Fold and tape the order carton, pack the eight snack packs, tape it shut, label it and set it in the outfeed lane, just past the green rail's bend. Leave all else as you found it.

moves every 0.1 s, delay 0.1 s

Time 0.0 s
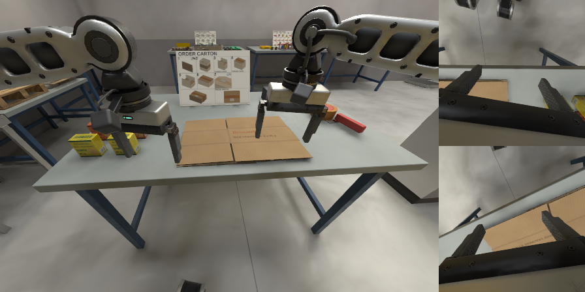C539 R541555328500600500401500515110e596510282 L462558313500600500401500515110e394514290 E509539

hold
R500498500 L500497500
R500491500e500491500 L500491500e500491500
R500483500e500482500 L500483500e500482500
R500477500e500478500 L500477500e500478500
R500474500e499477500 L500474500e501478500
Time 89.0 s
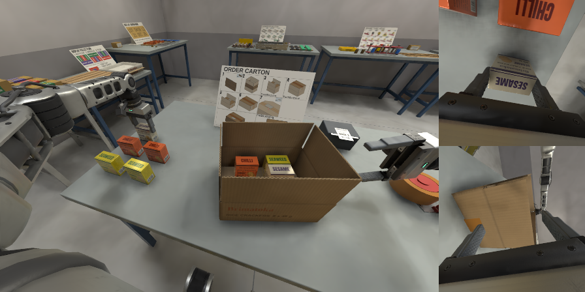C542 R586567310403524502476403500110e616562241 L416598388502600505405500531074e412535314 E518542

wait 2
L500471500500500500490
L501443499
L508433492500499500500e491469495
L518441483499498500500
L531455472498496500500
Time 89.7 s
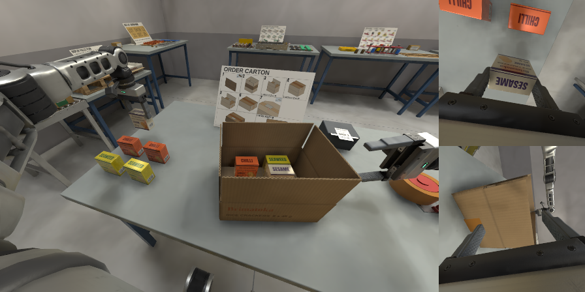C542 R586567310403524502476403500110e616562241 L419576386501600505404500530074e409527312 E518542

L541468463498495500500
L546476458497494500500
L548479456497494500500
L549480456497494500500e498491497
L549480456497494500500e503488500
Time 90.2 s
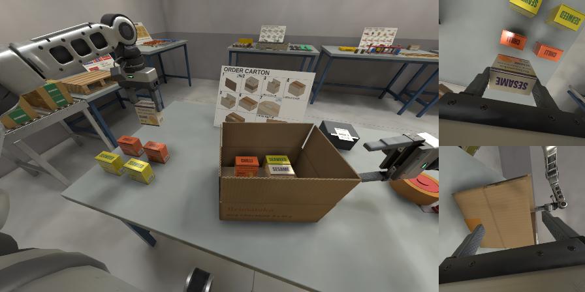C542 R586568310403524502476403500110e616562241 L441560365500600502402500520074e401521306 E518542

L549480456497495500500
L550480456497495500500
L550480456497494499500
L550480456497494499500
L551481458497495500500e527482512
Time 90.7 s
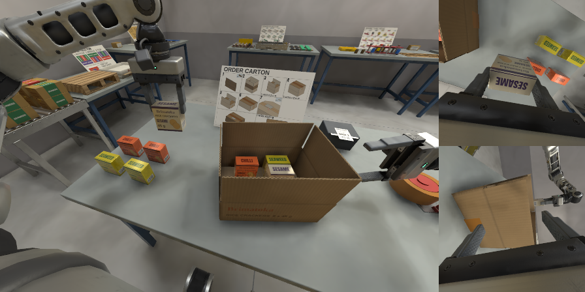C542 R586567310403524502476403500110e616562241 L468548341500600498400500509074e406515308 E518542

L554483461497495500500e534479513
L559486470498496500500
L564491479499497499500
L567496489
L567502495
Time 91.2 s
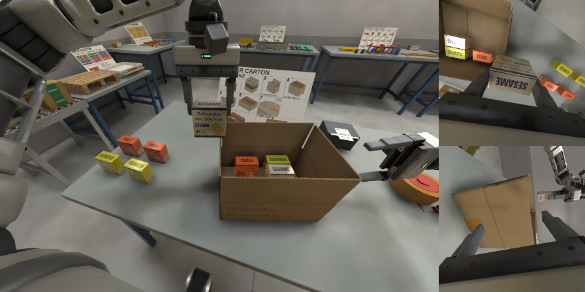C542 R585567310403524502476403500110e616562241 L499541325499600495400499502074e427505316 E518542

L561517498e555500507
L550533500e543508505
L529550500e523520507
L511563501e506530509
L502569501e499534509
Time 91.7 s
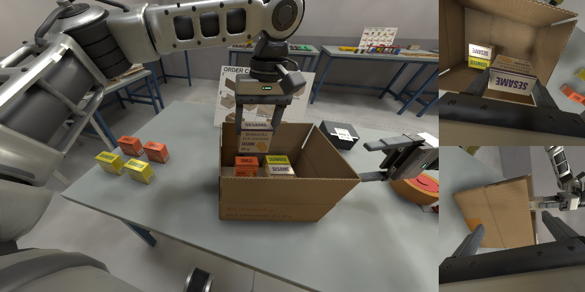C542 R585568310403524502476403500110e616562241 L523558324499600495400499502074e452507320 E518542

L500567501e500533507
L500562501e500528504
L499555502500500500500
L500540504
L500525505500500500512
